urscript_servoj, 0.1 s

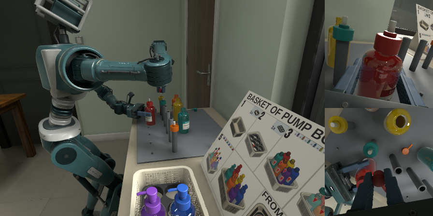R joints 86 59 -73 118 -85 103 35, 392 -245 1009, 0 0 -100, 41 -91 0, 19. L joints 40 8 -95 101 -51 -37 -89, 339 -227 895, 51 -86 0, -86 -51 0, 53. Torso joints 377. Base. Camera -114 -1010 1241, 52 78 -34, 82 -57 -4
servoj([1.5071, 1.0318, -1.2693, 2.0621, -1.4850, 1.8019, 0.6095]) # right
rq_move(212) # right
servoj([0.7046, 0.1347, -1.6554, 1.7615, -0.8892, -0.6383, -1.5569]) # left
rq_move(133) # left
set_torso([0.377])
set_base([0.000, 0.000, 0.0000])

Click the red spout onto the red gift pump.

servoj([1.5096, 1.0454, -1.2620, 2.1211, -1.4649, 1.8037, 0.8145]) # right
rq_move(255) # right
servoj([0.7023, 0.1348, -1.6547, 1.7596, -0.8948, -0.6373, -1.5531]) # left
rq_move(155) # left
